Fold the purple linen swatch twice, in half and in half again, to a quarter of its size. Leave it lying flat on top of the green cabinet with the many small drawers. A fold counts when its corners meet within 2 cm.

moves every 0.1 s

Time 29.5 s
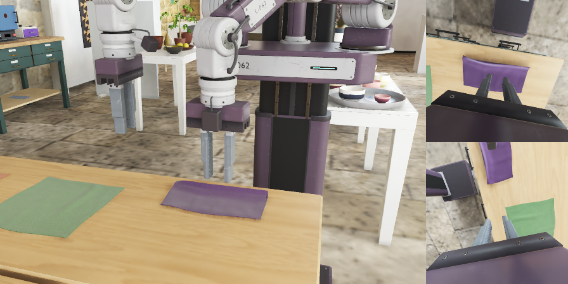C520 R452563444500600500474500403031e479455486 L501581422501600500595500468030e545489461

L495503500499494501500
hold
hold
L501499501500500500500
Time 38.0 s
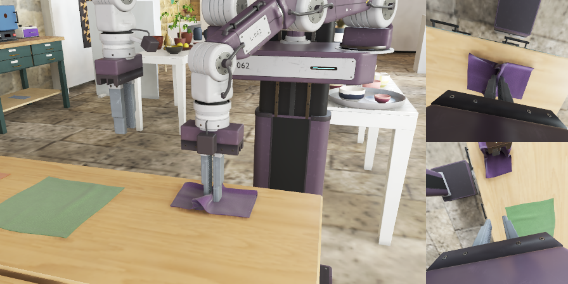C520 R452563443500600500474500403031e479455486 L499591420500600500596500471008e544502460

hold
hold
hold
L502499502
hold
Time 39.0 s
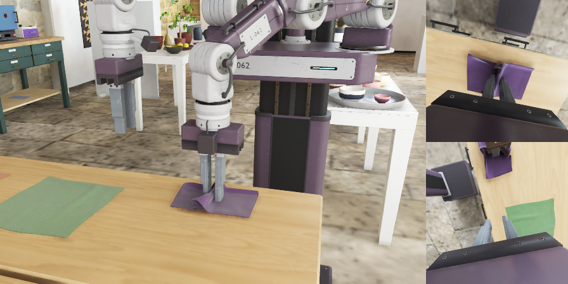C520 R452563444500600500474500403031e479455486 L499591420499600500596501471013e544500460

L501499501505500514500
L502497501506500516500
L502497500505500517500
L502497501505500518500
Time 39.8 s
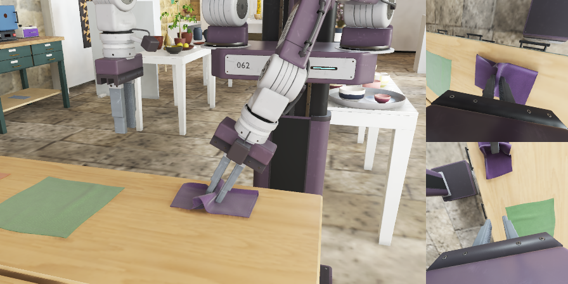C520 R452563444500600500474500403031e479455486 L499590420454588513584547474013e557487450

L501499501505500517500
L501500501503500511500
L500500501
hold
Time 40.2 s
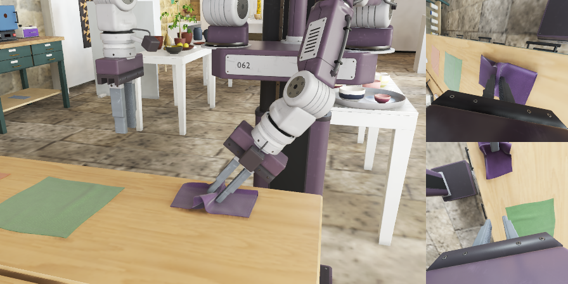C520 R452563444500600500474500403031e479455486 L499590420441579517575562477013e562490446

L500501501500501500494
L500501501500501500494
L500501501500500500494
hold
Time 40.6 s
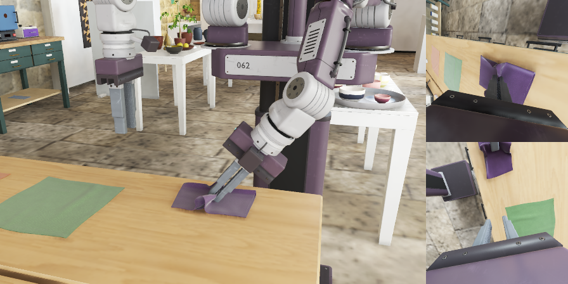C520 R452563443500600500474500403031e479455486 L499590420441579517575562477004e562490446

L501499502
hold
hold
hold
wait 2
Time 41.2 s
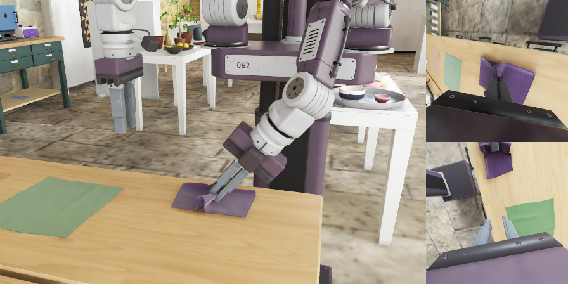C520 R452563443500600500474500403031e479455486 L499590420441579517575562477004e562490446

hold
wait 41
L501491501
L501482501
L501478501
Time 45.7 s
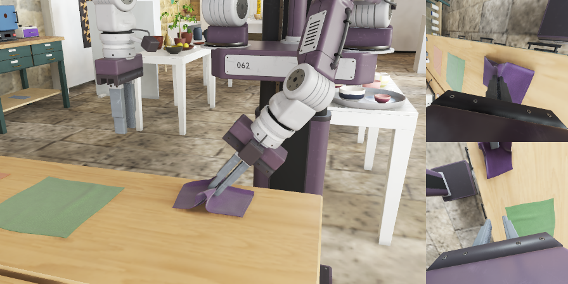C520 R452563443500600500474500403031e479455486 L499585420441579517575562477004e562487447

L501478501
L501478501
L501479501
L501479501
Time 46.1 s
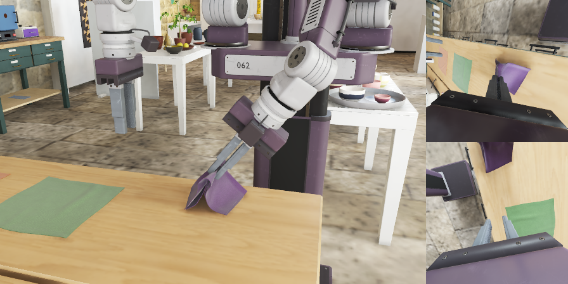C520 R452563443500600500474500403031e479455486 L499577420441579517575562477004e563480449

L501479501
L501483501
L501489501
L501494501
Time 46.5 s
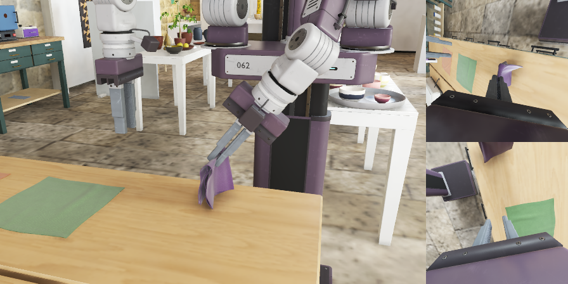C520 R452563444500600500474500403031e479455486 L499571420441579517575562477004e564475450

L501497501
hold
hold
hold
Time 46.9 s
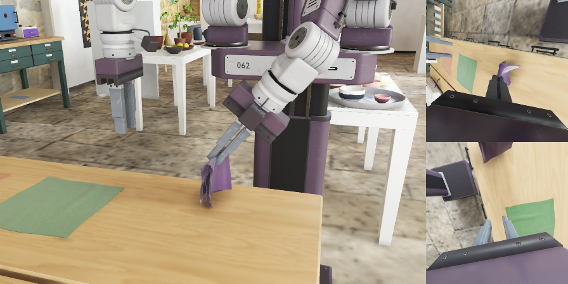C520 R452563443500600500474500403031e479455486 L499570420441579517575562477004e564475450

hold
hold
hold
hold
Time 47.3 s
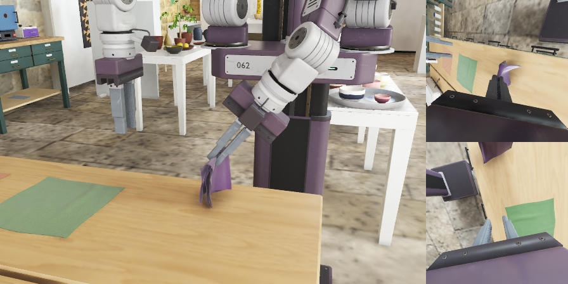C520 R452563443500600500474500403031e479455486 L499570420441579517575562477004e564475450

hold
hold
hold
hold
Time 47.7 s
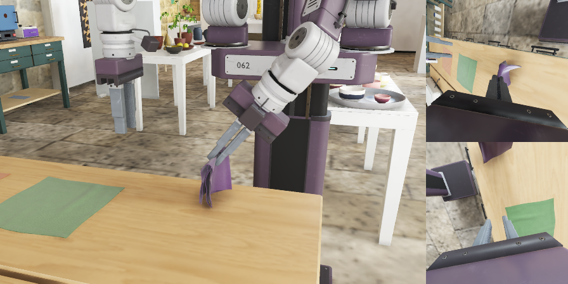C520 R452563443500600500474500403031e479455486 L499570420441579517575562477004e564475450

hold
hold
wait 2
L503502500
L506506499
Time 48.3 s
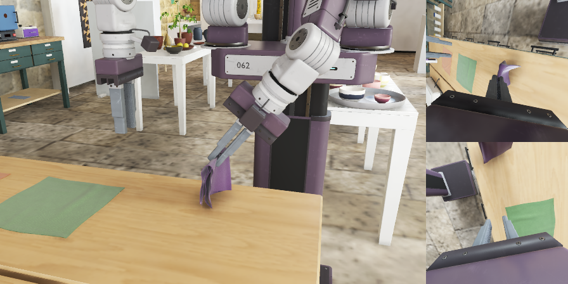C520 R452563444500600500474500403031e479455486 L499571420441579517575562477004e564475450

L510509498
L514510498
L518509496
L523507495
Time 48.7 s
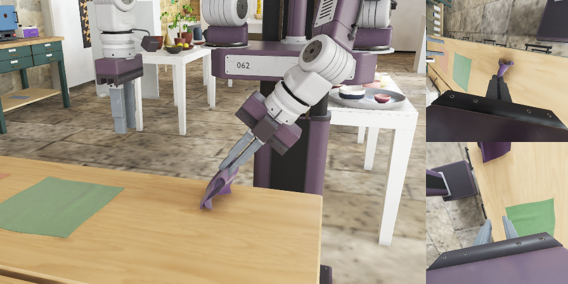C520 R452563443500600500474500403031e479455486 L504575418441579517575562477004e566477448

L526506494
L526505494
L517502496
L507500499
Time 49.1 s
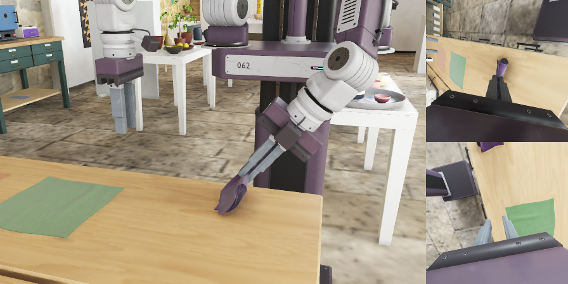C520 R452563443500600500474500403031e479455486 L514577416441579518575562477004e571478445

hold
hold
hold
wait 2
L500500501
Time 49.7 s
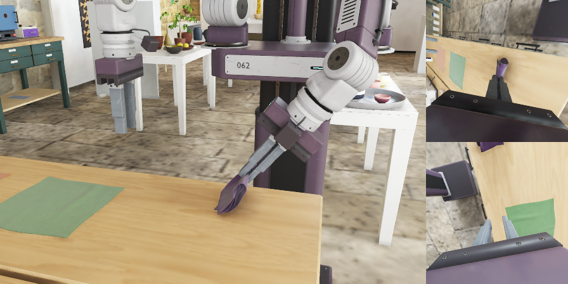C520 R452563443500600500474500403031e479455486 L514577416441579517575562477004e572478445

hold
hold
hold
L513504497
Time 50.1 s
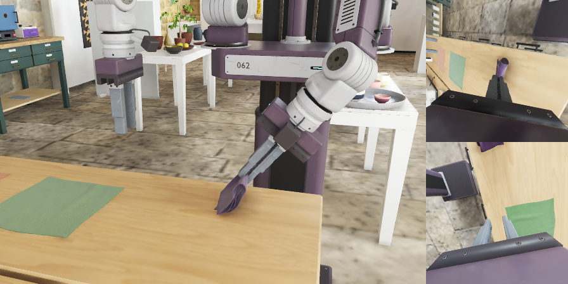C520 R452563443500600500474500403031e479455486 L514578416441579517575562477004e571478445

L524511494
L529516493
L527518493
L524517494
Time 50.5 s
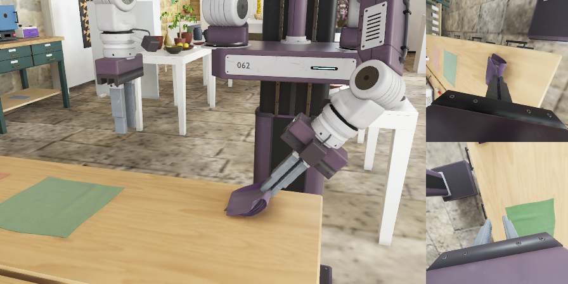C520 R452563443500600500474500403031e479455486 L525585412441578518575562477004e577482441

L521514496
L515509497
L509505499
L505502500
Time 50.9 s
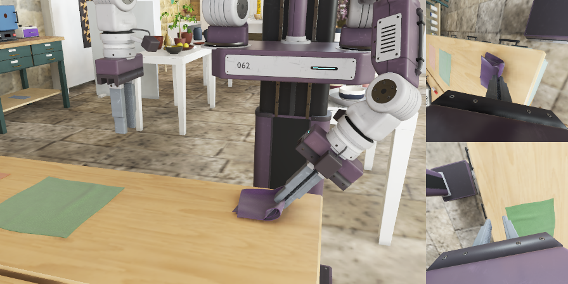C520 R452563443500600500474500403031e479455486 L530588411441579518575562477004e581486439

hold
L500500501
hold
hold
hold
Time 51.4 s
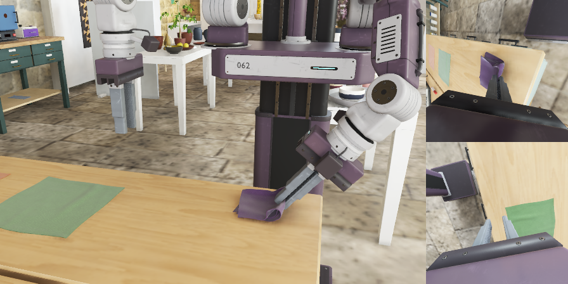C520 R452563443500600500474500403031e479455486 L531589411441579518575562477004e581486439

L498496502500500500526
L496493502500500500528
L501490501499500497500
L509486498498500494516
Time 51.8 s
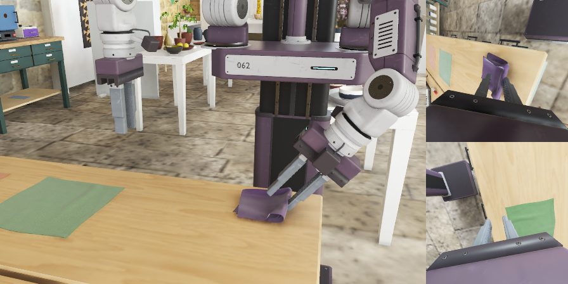C520 R452563443500600500474500403031e479455486 L530587411442580517576560477032e580484440

L517477496497500491500
L520469495496500487503
L518462496496500486500
L513459498497500486500
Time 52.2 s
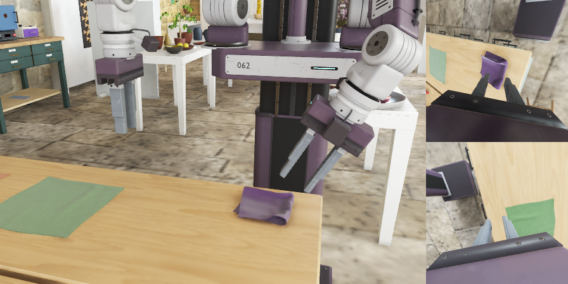C520 R452563443500600500474500403031e479455486 L537575409456589512585546474040e580470445

L508458499497500486500
L504459500497501487500
L501466501497501490500
L500475501498500494500
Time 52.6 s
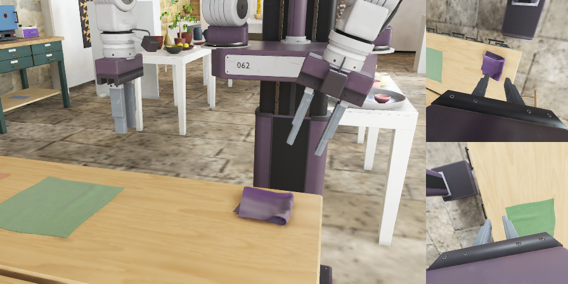C520 R452563444500600500474500403031e479455486 L539560408471595508591531472040e577459454

L500486501500500497500
hold
hold
hold
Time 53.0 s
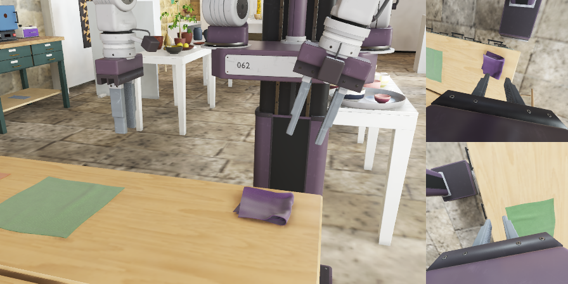C520 R452563443500600500474500403031e479455486 L539555408475596508592527472040e577457455

hold
L496503505499506499497
L491506509498511499496
L487509511497515499500
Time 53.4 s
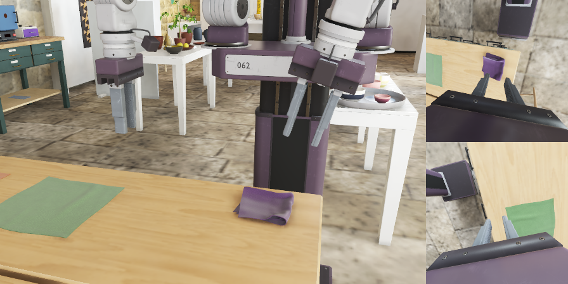C520 R452563444500600500474500403031e479455486 L537556410476597508590525465037e575458455

L486511512497517499496
L486512512497518498500
L487511511496519498500
L487511511496519499500
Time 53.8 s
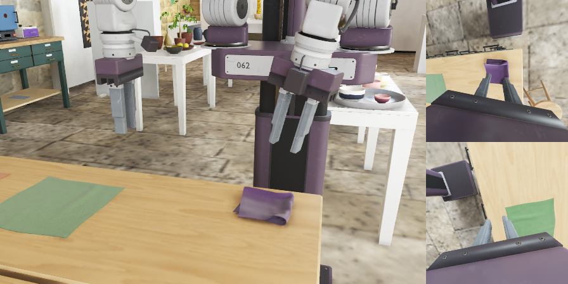C520 R452563443500600500474500403031e479455486 L531562414481598509578521441033e569461456

L488511511497518499496
L489511510497518498500
L490511509497518498497
L490511509497519499500
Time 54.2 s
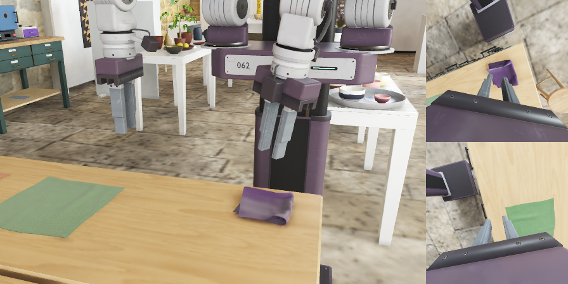C520 R452563443500600500474500403031e479455486 L525567418487599510560516421026e564464456

L491512508497519499500
L492511507496518499500
L492511507497518499500
L493511507497518498500
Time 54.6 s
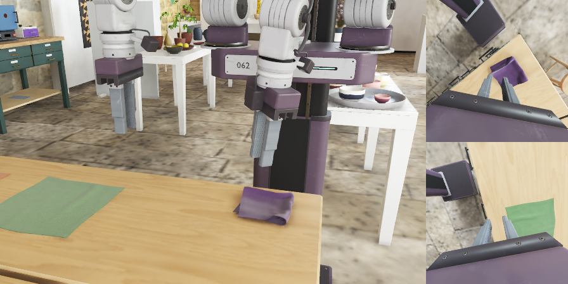C520 R452563443500600500474500403031e479455486 L521572421491599508536511407026e559467457

L494511507497518498497
L494511506496518499497
L495511505496518499500
L496511505497519498500
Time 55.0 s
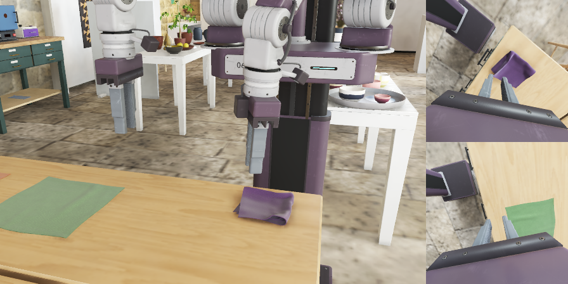C520 R452563443500600500474500403031e479455486 L518577424496600505510506401023e555471459

L496511504497519499500
L497512504497518499500
L498511503497517499500
L499508502497514499500
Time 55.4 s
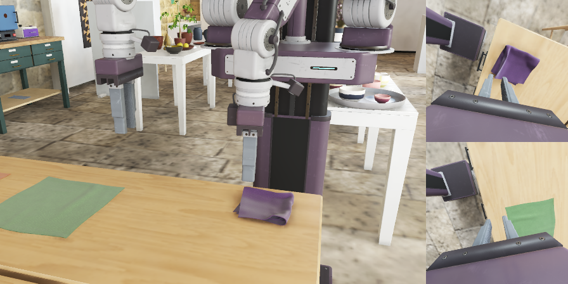C520 R452563443500600500474500403031e479455486 L517582425499600502486502401023e552474460

L500506502498511499500
hold
L501500501499502500500
hold
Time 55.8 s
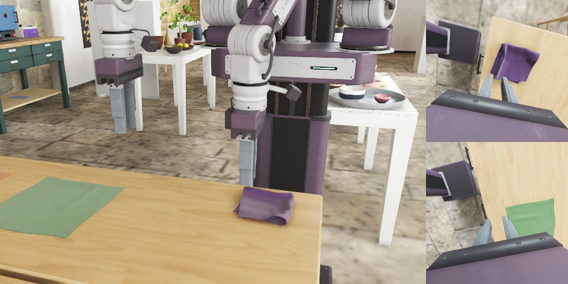C520 R452563444500600500474500403031e479455486 L516584425500600500473500404023e551475460

hold
hold
L501507500
L501515500
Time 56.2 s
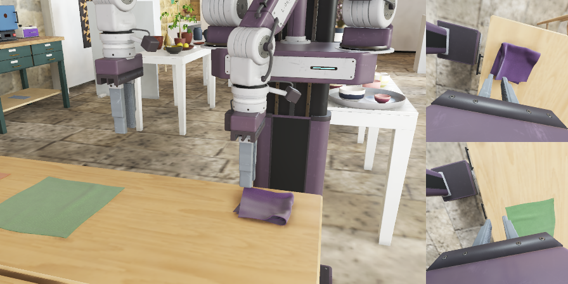C520 R452563444500600500474500403031e479455486 L516586425500600500473500404023e551476460

L502516501
L501511501
L501505501
L501501500
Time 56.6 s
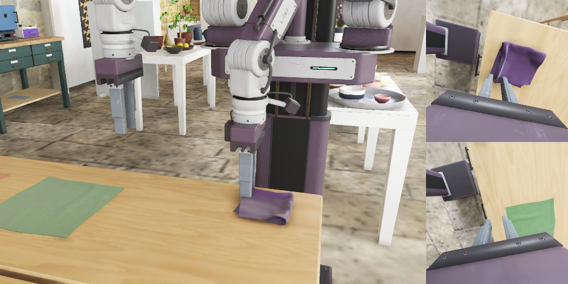C520 R452563443500600500474500403031e479455486 L516591425500600500473500404023e550479459

hold
L502499501500500500490
hold
L501499501
L501499501500500500497
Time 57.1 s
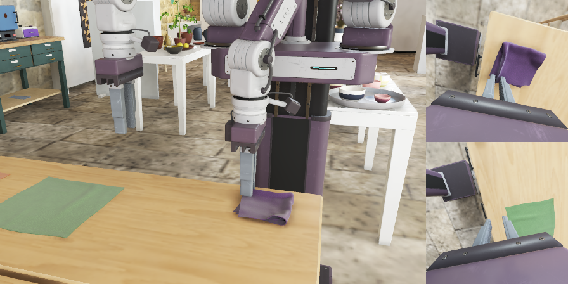C520 R452563443500600500474500403031e479455486 L516591425500600500473500404013e550479459

hold
hold
L501499500500500501495
L501499500500500501495
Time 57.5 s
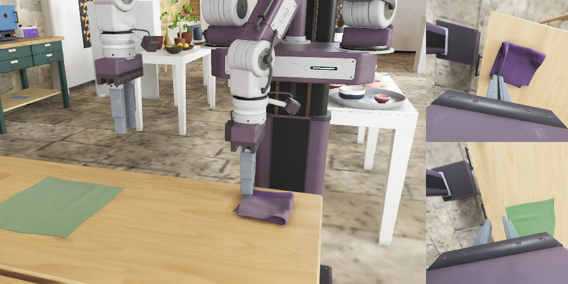C520 R452563444500600500474500403031e479455486 L516591425500600500473500404003e550479459

hold
hold
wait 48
L502497502500501500500
L502495503500502500500
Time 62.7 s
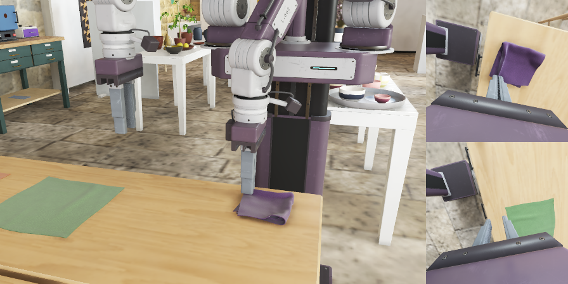C520 R452563443500600500474500403031e479455486 L516590426500600500472500404003e550479459

L503495505500505500500
L504497508500507500500
L505499509500508500500
L505499507500507500500
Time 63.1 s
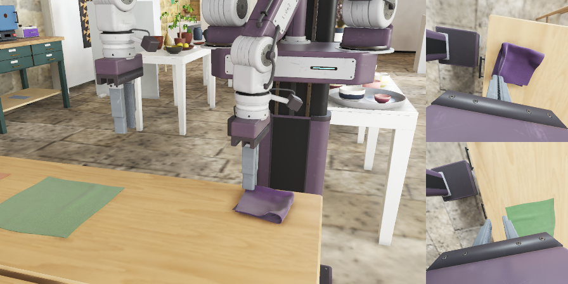C520 R452563444500600500474500403031e479455486 L518589428500600500462500407003e550476460

L503500504500505500500
L502500502
hold
hold
L501500502
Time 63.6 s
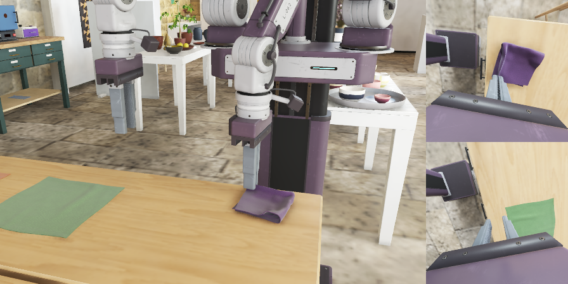C520 R452563443500600500474500403031e479455486 L518589429500600500460500409003e550475461

L502501503500501500523
hold
hold
hold
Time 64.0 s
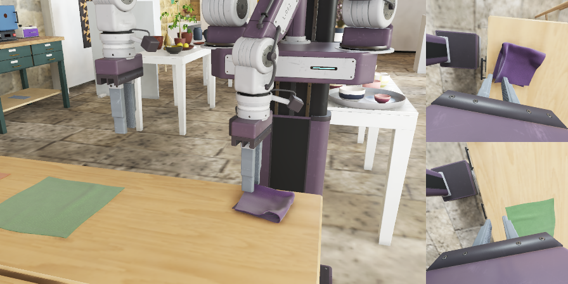C520 R452563444500600500474500403031e479455486 L518590430500600500459500409026e550475461

L501498501
L501491501
L501483501500500500506
L501474500
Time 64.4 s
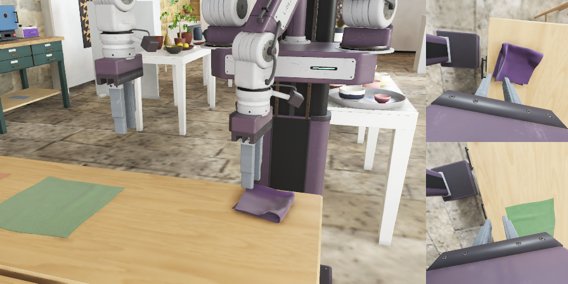C520 R452563443500600500474500403031e479455486 L518587430500600500459500409032e551473461

L502468499500500500507
L503463497
L504460495
L505459492
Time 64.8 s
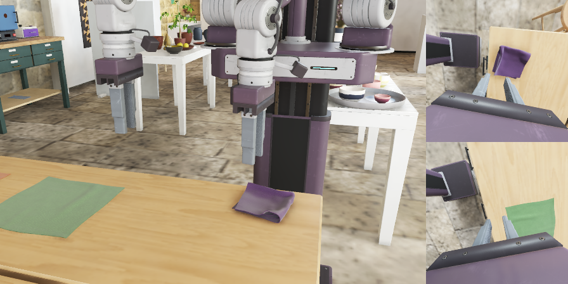C520 R452563444500600500474500403031e479455486 L519571428500600500459500409039e555464464

L505461490
L505469491
L504478493
L503488496
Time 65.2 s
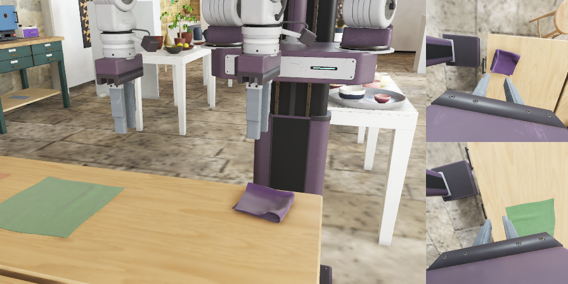C520 R452563443500600500474500403031e479455486 L520558424500600500459500409039e559459465

hold
hold
hold
hold
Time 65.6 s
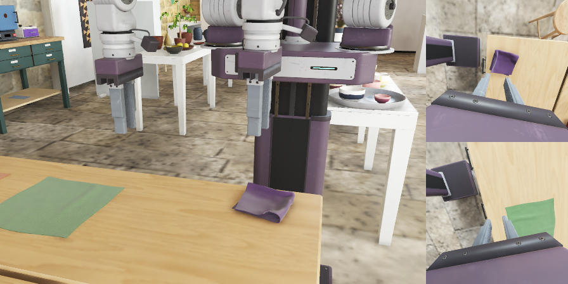C520 R452563443500600500474500403031e479455486 L520557424500600500459500409039e559458465

hold
hold
hold
hold
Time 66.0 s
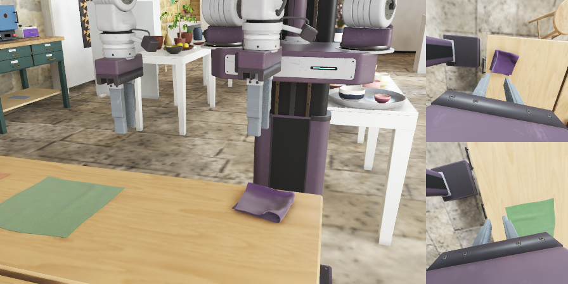C520 R452563443500600500474500403031e479455486 L520557424500600500459500409039e559458465

done
